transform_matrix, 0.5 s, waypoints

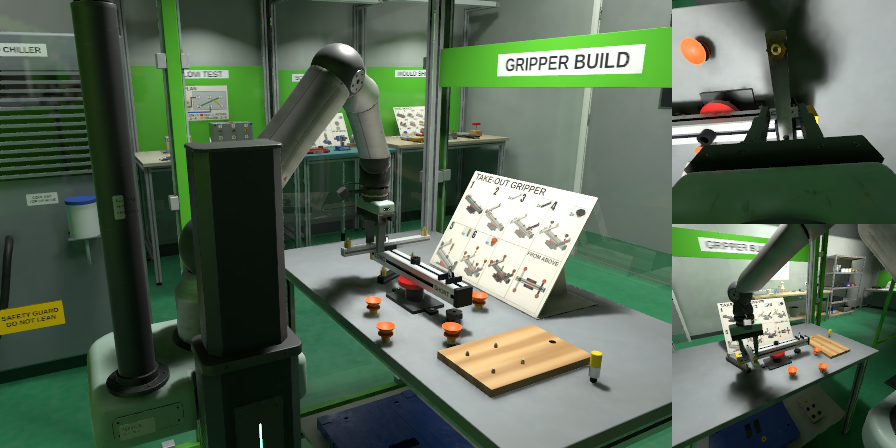R 289 -462 115, 0 -1 -100, 100 1 0, 40. Base. Camera -831 186 518, 87 -42 -26, -44 -90 -1
matrix: -0.009 1.000 0.000 0.289 1.000 0.009 -0.009 -0.462 -0.009 0.000 -1.000 0.115; gripper: 0.040
base: 0.000 0.000 0.000

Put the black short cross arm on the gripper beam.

matrix: 0.182 0.983 -0.004 0.294 0.983 -0.182 -0.017 -0.473 -0.017 0.000 -1.000 0.152
